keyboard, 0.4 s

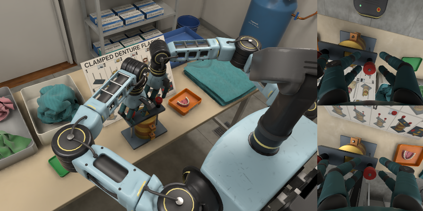R 36 718 700, 0 100 0, 64 0 77, 39, tips 19 -27 131, 19 28 131, -19 28 131, -19 -28 131. L -45 717 597, 0 100 0, -67 0 -75, 39, tips 19 28 131, 19 -28 131, -19 -28 131, -19 29 131. Base. Camera 900, 5 74 67, 100 -7 0

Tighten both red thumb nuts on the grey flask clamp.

R> e3 x26 thumb 0 13 0 index 0 -13 0 middle 0 -8 0 ring 0 6 0 L> e3 x18 thumb 0 -7 0 index 0 6 -1 middle 0 9 0 ring 0 -9 -1
